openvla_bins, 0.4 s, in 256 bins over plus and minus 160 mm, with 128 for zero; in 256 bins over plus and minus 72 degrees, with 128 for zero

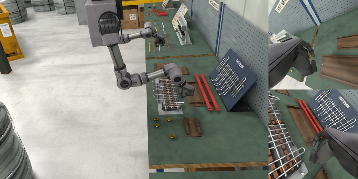R 335 54 1520, 2 87 50, 86 -26 43, 1, tips 15 35 108, 22 58 110, 5 44 74, -11 40 66, -27 38 59. L 226 -377 2036, 7 85 52, -83 34 -45, 2, tips 15 -34 108, 22 -59 109, 5 -43 74, -11 -40 66, -27 -38 60. Base. Camera 955, -7 -85 -52

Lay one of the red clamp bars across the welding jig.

128 128 128 128 128 128 3 128 128 128 128 128 128 128 128 128 128 128 128 128 128 128 128 128 128 128 128 128 5 128 128 128 128 128 128 128 128 128 128 128 128 128 128 128 136 124 118
